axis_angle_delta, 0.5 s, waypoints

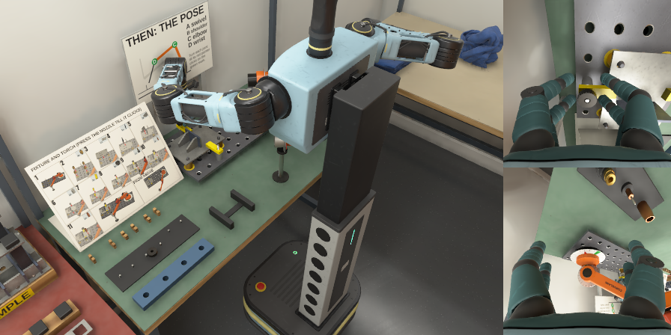R 251 -419 1041, 41 29 -87, -58 81 0, 112, tips 19 -66 131, 19 66 131, -19 66 131, -19 -66 131. L 551 101 959, -1 0 -100, -100 -4 1, 35, tips 19 26 131, 19 -26 131, -19 -25 131, -19 26 131. Base. Camera -520 880 1987, 48 -52 -70, -74 -68 -1

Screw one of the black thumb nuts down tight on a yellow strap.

right position: 0.0 0.0 0.0; rotation: -0.98 -0.11 0.18 0.1; thumb: 0.0 0.0 0.0; index: 0.0 0.0 0.0; middle: 0.0 0.0 0.0; ring: 0.0 0.0 0.0
left position: 0.2 -0.1 0.0; rotation: -0.03 -0.01 1.00 7.8; gripper: 3.2; thumb: 0.0 -0.6 0.0; index: 0.0 0.6 0.0; middle: 0.0 0.6 0.0; ring: 0.0 -0.6 0.0
base: 0.0 0.0 0.0
